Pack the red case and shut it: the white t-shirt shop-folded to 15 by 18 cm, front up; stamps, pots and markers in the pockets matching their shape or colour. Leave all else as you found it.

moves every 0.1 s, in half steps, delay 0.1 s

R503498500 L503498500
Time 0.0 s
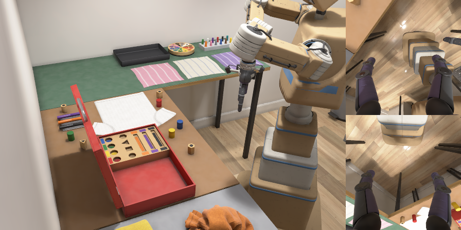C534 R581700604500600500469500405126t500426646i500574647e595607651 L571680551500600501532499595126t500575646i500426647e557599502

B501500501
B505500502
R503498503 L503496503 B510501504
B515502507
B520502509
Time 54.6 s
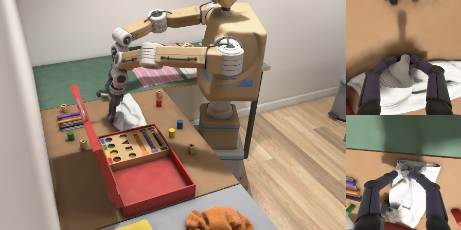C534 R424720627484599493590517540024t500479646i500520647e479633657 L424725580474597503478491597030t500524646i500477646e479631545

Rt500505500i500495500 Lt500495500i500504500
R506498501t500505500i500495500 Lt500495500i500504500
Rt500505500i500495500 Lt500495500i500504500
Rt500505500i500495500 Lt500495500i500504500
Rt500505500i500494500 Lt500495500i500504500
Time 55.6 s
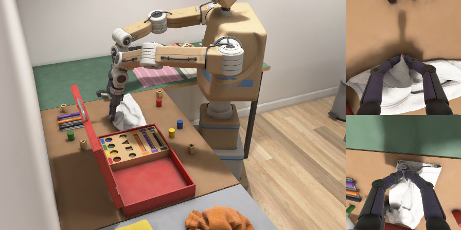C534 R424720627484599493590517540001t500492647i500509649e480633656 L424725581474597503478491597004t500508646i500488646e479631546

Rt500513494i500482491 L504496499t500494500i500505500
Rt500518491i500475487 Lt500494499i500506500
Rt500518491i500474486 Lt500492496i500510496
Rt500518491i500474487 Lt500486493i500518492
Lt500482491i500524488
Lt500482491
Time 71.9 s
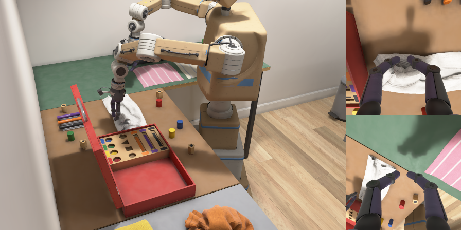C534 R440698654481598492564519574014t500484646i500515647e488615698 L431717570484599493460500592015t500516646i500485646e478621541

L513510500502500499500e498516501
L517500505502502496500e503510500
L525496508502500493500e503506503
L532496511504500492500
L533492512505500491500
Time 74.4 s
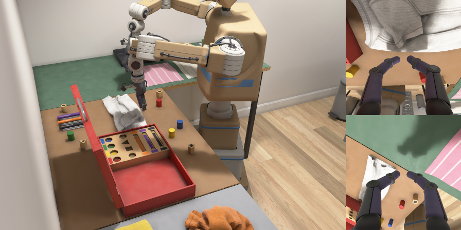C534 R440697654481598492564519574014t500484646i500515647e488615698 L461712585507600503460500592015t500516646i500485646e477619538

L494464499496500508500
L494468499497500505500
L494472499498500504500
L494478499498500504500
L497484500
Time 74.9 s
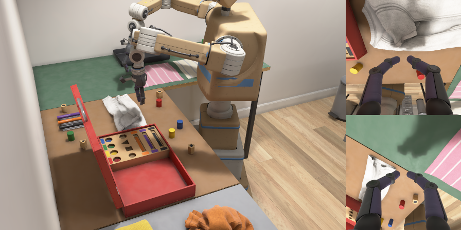C534 R440698654481598492564519574014t500484646i500515647e488615698 L459704586501600501460500592015t500516646i500485646e478613539

hold
hold
hold
B501499496
B502498485
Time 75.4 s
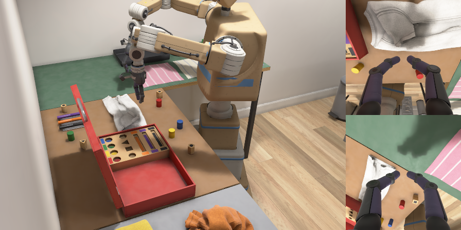C534 R440697654481598492564519574014t500484646i500515647e488615698 L458702586500600500461500592015t500516646i500485646e478612540

B504495468
B506492452
B508490439
B508490432
B509489429
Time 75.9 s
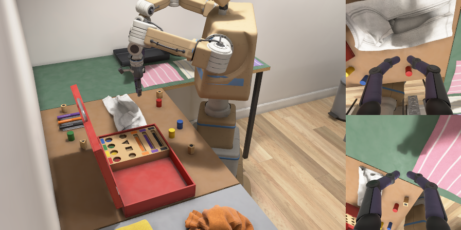C534 R448698675480598495575519564014t500484646i500515647e499615709 L456702605500600500475500597015t500516646i500485646e470612554

B509489430
B508490437
B506491446
L501496494 B505493460
B503496479
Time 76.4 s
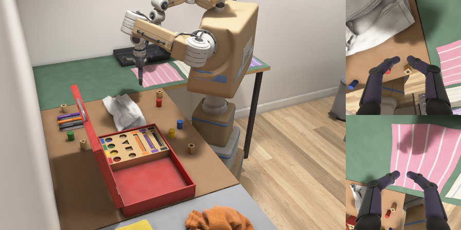C534 R465698702479598499587519545014t500484646i500515647e524615725 L457702632500600500497500600015t500516646i500485646e459612580

hold
L501498494
hold
hold
hold
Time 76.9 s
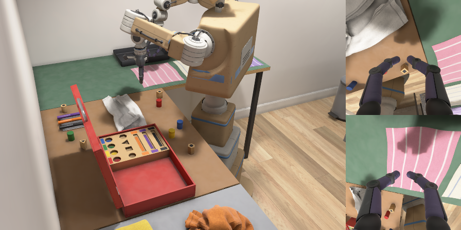C534 R467697704479598500588519544014t500484646i500515647e528615727 L457702635500600500499500600015t500516646i500485646e458612584

hold
hold
R498496488501496502500t500493500i500507500 L496498495t500507500i500493500
R496496480501490504500 L491498495500498503500
R495498471502484506500 L482498491500496503500i500494500
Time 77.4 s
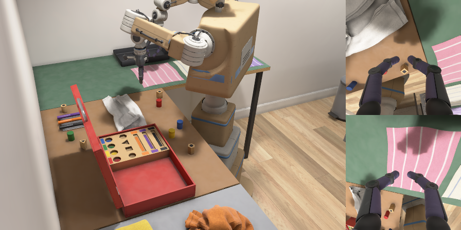C534 R467697704479598500587519545021t500481646i500518647e528615727 L457702635500600500499500600021t500520646i500482646e458612584

R493500462502480506500 L478498489498494504500
R490500459501478507500 L474498487498494504500
R490498456502478509500 L476498489499494506500
R490498459502478509500 L476498489501494504500
R491500461503478507500 L476498489501492504500
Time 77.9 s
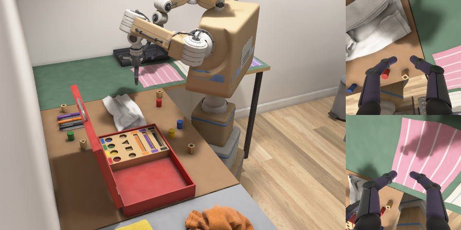C534 R464698694473596497576523560028t500477646i500522647e526615725 L450703633497600499494501600029t500523646i500478647e457612584

R491500461501478507500 L474498487499492506500
R491498461501478507500 L477498488498494504500
R491498461502478509500 L476498489498494504500
R491500461502478509500 L476498489499494506500
R493502462501478507500 L478500489499494506500
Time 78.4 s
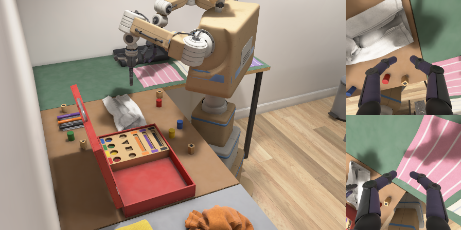C534 R461699685468594493561527575028t500477646i500522647e523616723 L443703630493600498488501599029t500523646i500478647e457612583

R490502462502478509500 L476502489499492506500
R490504462503478507500 L476502489498492504500
R489502460502478509500 L476502489498494504500
R488502463501478507500 L477502490499494506500
R488502463501478507500 L477502490499492506500
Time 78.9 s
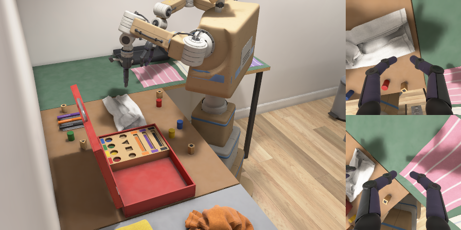C534 R458700675463592487543529586028t500477646i500522647e520618720 L437704628489599496482502598029t500523646i500478647e457613583

R487504462503478507500 L477500488499492506500
R487502462503480510500 L477500488499494506500
R489502460504480512500 L476502489499494506500
R490504459507482512500 L477502490499492506500
R490506456508482514500 L475502492499492506500
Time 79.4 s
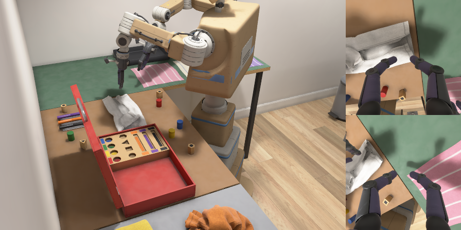C534 R454701666459590483524529593028t500477646i500522647e517620717 L430705626485599494475502597029t500523646i500478647e456614583

R488506456508482514500 L477502490499494506500
R486508457508482514500 L477504490499494506500
R486508457507482512500 L478508489498494507500
R486508457507482512500 L480510491499496506500
R488510456508482514500 L480512491499496506500
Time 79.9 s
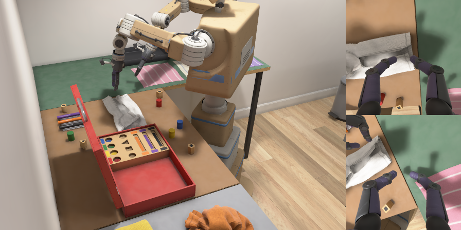C534 R450704655452586482506523597028t500477646i500522647e512622710 L423707624481598492470502595029t500523646i500478647e457616584

R488512456508482514500 L480512491499494506500
R486514457507482515500 L482514491499494506500
R486514460506482513500 L482514491499496506500
R487516459507482512500e486512470 L482514491499496506500
R487514462508482514500 L484516493499494506500
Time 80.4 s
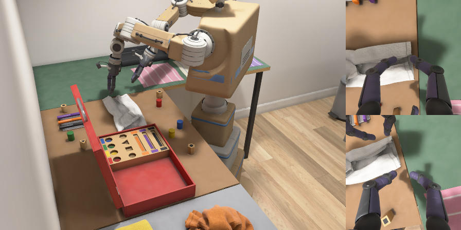C534 R445708644446581480487516598028t500477646i500522647e508626703 L417711622477597491466501594029t500523646i500478647e457620585

R486516467508482514500 L487518493499494506500
R486518470508482514500 L489520493499494506500
R486518473507482512500 L492520493499494506500
R486520476506482513500 L493522495499496506500
R485522479506482513500 L497522497
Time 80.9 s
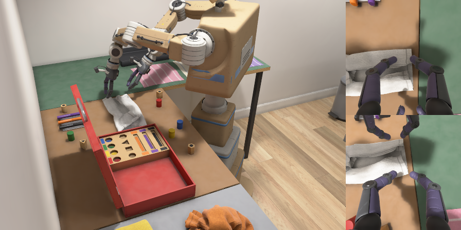C534 R441713636441577476470506595028t500477646i500522647e505630696 L413717621474596489460500592029t500523646i500478647e459626588

R486528486507484512500 L499522496
R484534490505488509500 L502524496
R488538494502492506500 L503522497
R491538495 L504520499
R496530498 L503512497
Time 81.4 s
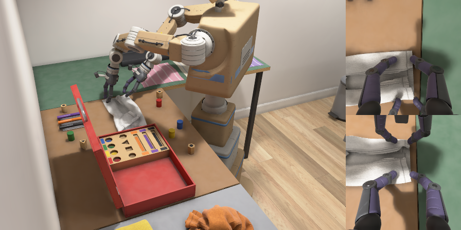C534 R436722633438573473460500591028t500477646i500522647e505636692 L412723621473596489460500592029t500523646i500478647e461632589

R499520498 L503508497
R502510499
L505500496
Li500499501
Rt500499501
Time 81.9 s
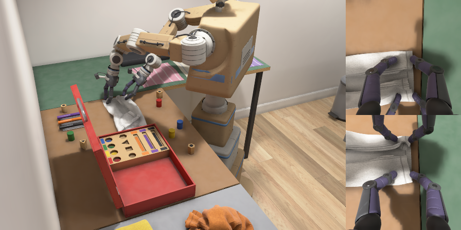C534 R436726633437573472459500591028t500478645i500522647e505640690 L412725621473595488460500592028t500523646i500478646e462634590

Rt500503501i500494500 Lt500495500i500504501
L505502496
R503504497t500505500i500494500 Lt500495500i500505500
R503506497t500505500i500494500 L505502496t500495500i500505500
R503504497t500505500i500494500 L505502496t500495500i500505500
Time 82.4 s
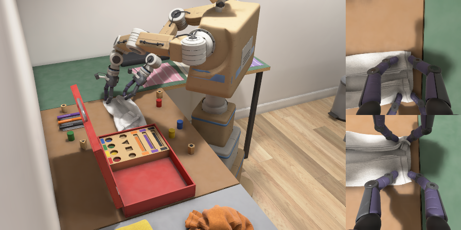C534 R436726632437573472459500591019t500481646i500517647e505640690 L412725620473595488460500592020t500518646i500482646e462634590

R504504499t500505500i500494500 L506502495t500495500
Rt500505500i500494499 Lt500495500i500504500
R504506499t500503500i500494499 L506502495t500495500i500504501
Rt500499500i500494500 Lt500495500
R504506499t500499500i500494500 L505502496t500494500i500504501
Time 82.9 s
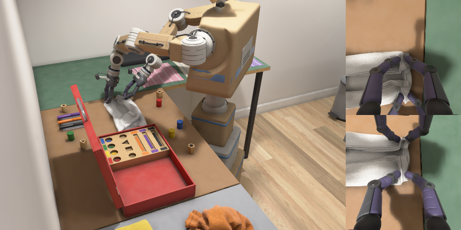C534 R436726631437572472459500591007t500486646i500510647e505641689 L413725620473595488460500592007t500510646i500487646e461633589

Ri500493499 L505502496t500494499i500505500
R505506496i500492499 L506504495t500494499i500500499
Rt500501500i500496498 Lt500497499i500502499
Rt500505499i500491496 Lt500495498i500507498
Rt500508497i500486493 Lt500492496i500512496
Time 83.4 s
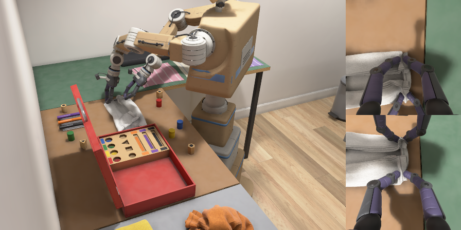C534 R436726631437572472460500592005t500486646i500507648e505641689 L413725620472595488460500592003t500506647i500487646e460632588

Rt500508497i500484493 Lt500491495i500514495
R504506499
Rt500509497i500483492 L503502495502500499500t500489495i500516494
R504500499t500514494i500476486 L504492492504500499500t500484492i500523490e484498480
R505492496t500515493i500474485 L505480491508500501500t500483491i500524488
R505480493503500497500 L504462486513502503500
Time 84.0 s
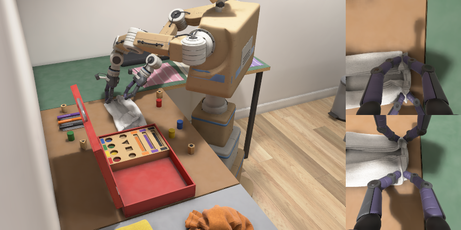C534 R436726631437572472460500591002t500487645i500506647e505641689 L413724619473596490460499592001t500507646i500489646e458632586

R507470492 L506448485518504503500
R507466492 L510450484521504504500
R507466492500500497500t500515493 L510456484521502504500
R507466492 L509464485520502502500
R507466489500500497500 L507468484520504502500
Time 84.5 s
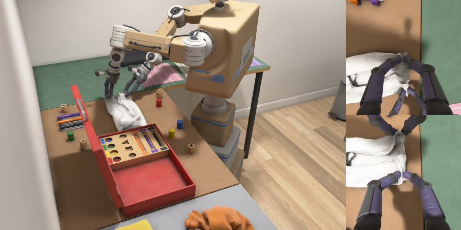C534 R437720629438574473460499591002t500487645i500505647e504636689 L414714616469595505463484591000t500507646i500490646e448621567

R507466487502500496500 L508470481521504504500
R509468485 L509474480521502504500
R509468485 L509476482521502504500
R507470484500502497500 L509478482521504504500
R507470484502502496500 L511478481521504504500
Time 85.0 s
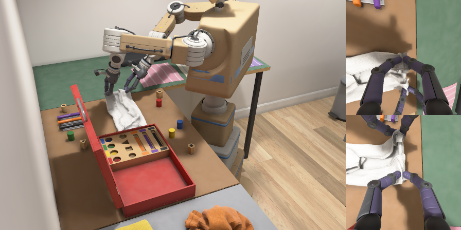C534 R439712626440576474459500591002t500487645i500505647e503630688 L416707612466591523466466588000t500507646i500490646e444618548

R509472482502500496500 L511480481521504504500
R513474482502498496500 L513482482521502504500
R513476482502500496500 L513484482521502504500
R512478480502500496500 L512484480521504504500
R512478477502500496500 L510484477521504504500
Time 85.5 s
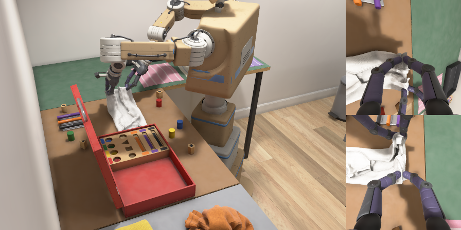C534 R441705621443578475460500591002t500487645i500505647e502625684 L418703607464584540470449581000t500507646i500490646e445619530

R514480476 L512486477521504504500
R515482477503500497500 L514488479519504505500
R514484479502500496500 L512490480518504503500
R512486480 L511492481517502502500
R510490484 L509494485513502503500
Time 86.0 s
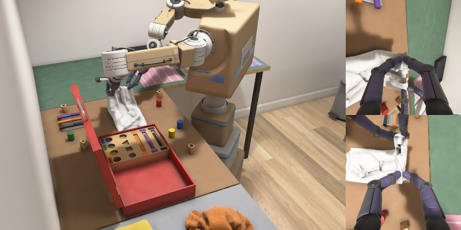C534 R443701615445580476459500591002t500487645i500505647e501622678 L420700602463575555474435571000t500507646i500490646e451624512

R507492489502500499500 L507494489510502502500
hold
R504496499
hold
hold
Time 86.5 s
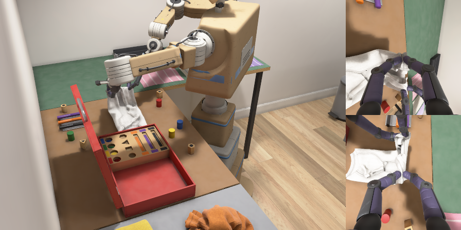C534 R444700612446581477460499591002t500487645i500505647e501621675 L421699599463570561476429567000t500507646i500490646e454626506

hold
hold
R504498502 L504498502
R504498505 L507498505
R504498505
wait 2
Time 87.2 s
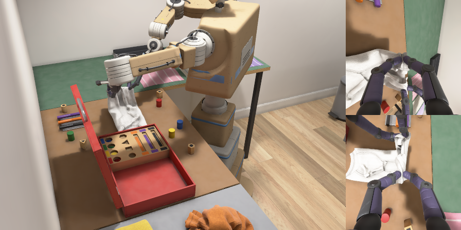C534 R445700612446581477460499591002t500487645i500505647e501621676 L422699600463570561476429567000t500507646i500490646e454626506

hold
R504496505 L503496503
R503496507500502500500 L502496509 B500500502
R503498510 L502496512500502500500 B500500505
R503498510500502500500 L501498514 B499501506
R504498515500504500500 L503498516500504500500 B499501508
R505496516 L502496519 B499501509
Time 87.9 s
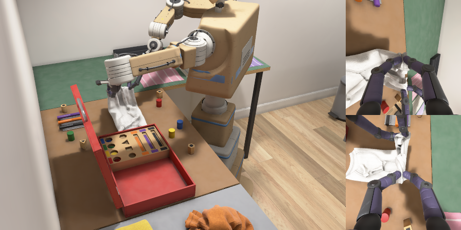C534 R445700613446581477460500592002t500487645i500505647e500621676 L422699600463570561476430567000t500507646i500490646e454626507

R504496520500504500500 L500496523500504500500 B499502511
R502498524500506500500 L500496528498506501500 B499502512
R504498525500506500500 L501498530498506501500 B499502514
R504498527500506500500 L502496532500506500500 B498502515
R504496530500506500500 L502496534501506502500 B498502516
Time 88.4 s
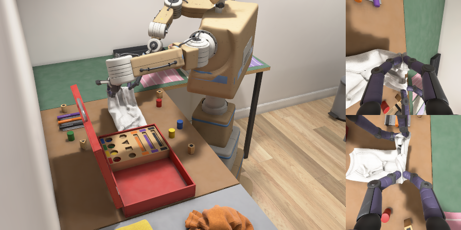C534 R445700613446581477460500592002t500487645i500505647e498621677 L421699600463570560476430567000t500507646i500490646e455626507

R505496532500508500500 L500496538501508502500 B498502518
R503496536500508500500 L499496540500508500500 B498502519
R503498536500508500500 L500496541500508500500e483494539 B498503520
R503498539500508500500 L501496546500508500500 B498503521
R505496537501508502500 L499496547500508500500 B498503522
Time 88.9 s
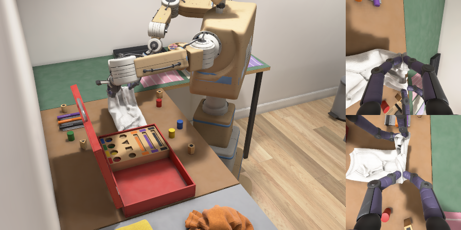C534 R445700613446581477460500592002t500487645i500505647e494620678 L422699600463570561476430567000t500507646i500490646e458626507

R505496542501510502500 L500496548500508500500 B498503523
R505498542500510500500 L502498550501510502500 B497503524
R504498543500510500500 L500498551501510502500 B497503524
R505496545500510500500 L501496553500510500500 B497503525
R504496546500510500500 L501496553500510500500 B498503525
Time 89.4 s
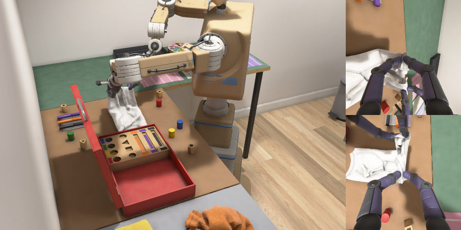C534 R445700613446581477460499592002t500487645i500505647e489620678 L422699600463570561476429566000t500507646i500490645e463627508

R504498546500510500500 L500496554500510500500 B498504526
R505498547500510500500 L498496555500510500500 B497504526
R505498545500510500500 L497496554500510500500 B497503526
R506498546500510500500 L500496554500510503500 B497503526
R503498549500510500500 L501496556500510503500 B498504526
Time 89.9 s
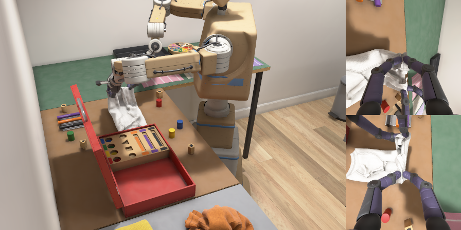C534 R445700612446581476460500591002t500487645i500505647e484619678 L422699600463570561476430567000t500507646i500490645e468627510

R504498546500510500500 L500498554500510500500 B498504526
R504498543500510500500 L499498552500508500500 B497503525
R504498543500510500500 L500496551500508500500 B497503524
R505496542500510500500 L502494550500510500500 B498503524
R504496540502510499500 L499496547500510500500 B498503523
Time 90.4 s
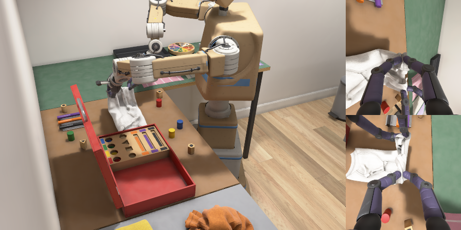C534 R445700612446581476459500591002t500487645i500505647e479618677 L422699600462570560475430567000t500507646i500490645e474628512

R501498540502510499500 L498498545501508502500 B497503523
R503498539500508500500 L500498544501508502500 B498503522
R505496537501508502500 L501496543500508500500 B498503521
R503496536501508502500 L500496541500508500500 B498503520
R504498533500508500500 L500496538500506500500 B498502519
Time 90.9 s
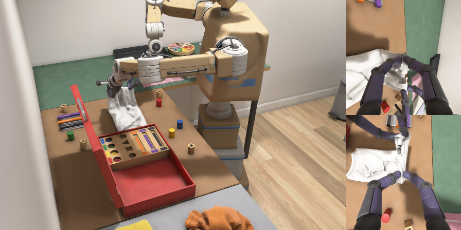C534 R445700612446581476459500591002t500487645i500505647e474618676 L422699599463570561475430567000t500507646i500490645e480630515

R505498529500506500500 L500498536501506502500 B498502518
R504498527500506500500 L501498533500506503500 B498502516
R504496525500506500500 L501498530498506501500 B499502515
R502496522500506500500 L502496524500504500500 B499502513
R501498520 L500496523500504500500 B499502511
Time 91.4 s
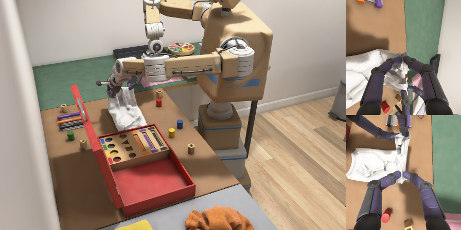C534 R445700612446581476459500591002t500487645i500505647e471617675 L422699599462570560476430567000t500507646i500490645e485630519

R503498516502504499500 L501496520500504500500 B499501510
R504498515502504499500 L501496517500504500500 B499501509
R503496510500504500500 L503498513 B499501507
R503496507 L502496509501502502500 B499501505
R504496505 L503496507 B500500504
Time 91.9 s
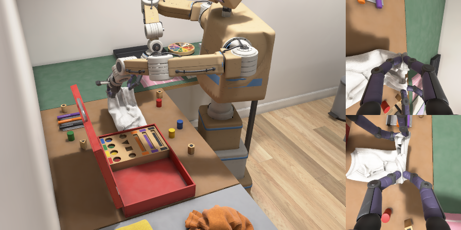C534 R445700612446581476459500591002t500487645i500505647e470617674 L422699599462570560475430567000t500507646i500490645e488631521

hold
R503498500
hold
hold
hold
R507494492 L508494491
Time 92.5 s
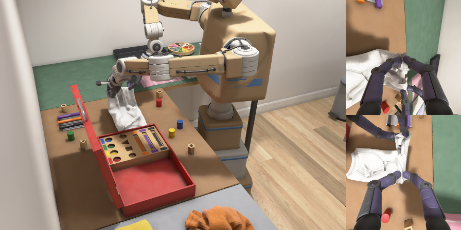C534 R445700612446581476459500591002t500487645i500505647e469617674 L422699599462570560475429566000t500507646i500490645e489631521

R512490483 L512490483497500500500
R517486471502500499500 L517488471
R523484461 L521488462496500498500
R525486457502500496500 L523488458495500497500
R525488457 L523488458495500497500
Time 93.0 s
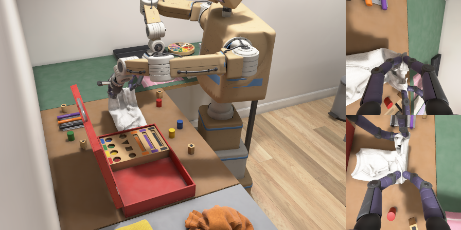C534 R447698607447581476459500591002t500487645i500505647e469615667 L424698594462571559475431568000t500507646i500490645e489629515

R523492458502502496500 L523494458495500497500
R522496457e506482441 L522496457493500498500
R520500455502500496500e509480441 L520502458492500496500
R522504457e509492447 L519506459488500494500
R521510460502500496500e506506454 L520510461487500493500
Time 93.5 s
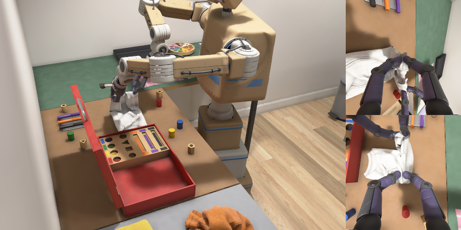C534 R453698596450583478459500591002t500487645i500505647e470611652 L429697583463575555473435571000t500507646i500490646e491625506

R520516464 L520514464488500494500
R520520464500500497500 L518520465488500494500
R521522462500500497500 L516522466485500494500
R520522464502500496500 L516520469485500494500
R519524467 L518520468486500496500
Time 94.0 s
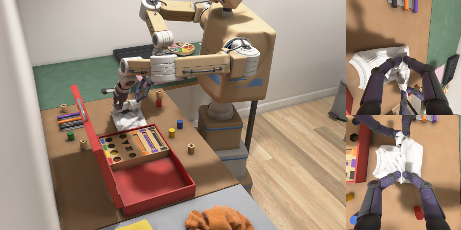C534 R457702585452585479459500591002t500487645i500505647e472614640 L433702573468583545470445578000t500507646i500490646e491622503

R518526468500500497500 L516522469486498496500
R517526471 L515524470488498494500
R516530472500500497500 L513526474487500493500
R514530473 L513528474487500493500
R512530477e508534481 L512526480488500494500
